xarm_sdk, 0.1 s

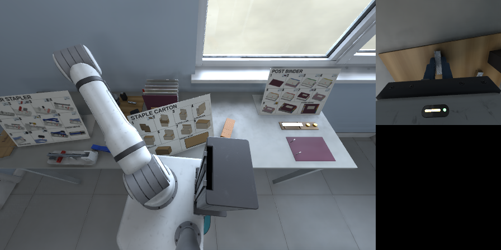R 456 -461 25, 0 0 -100, 0 -100 0, 12. Base. Head -85 58. Camera -70 81 793, 5 -53 -85, -100 -9 0
arm.set_servo_cartesian([456.2, -461.1, 24.5, 179.8, -0.2, 0.3])
arm.set_gripper_position(96)
base.move(0.0, 0.0, 0.0)
head.move(-85.0, 57.9)

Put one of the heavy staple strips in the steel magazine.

arm.set_servo_cartesian([455.9, -461.6, 34.8, 179.9, -0.3, 0.2])
arm.set_gripper_position(77)
base.move(-0.1, 0.0, 0.0)
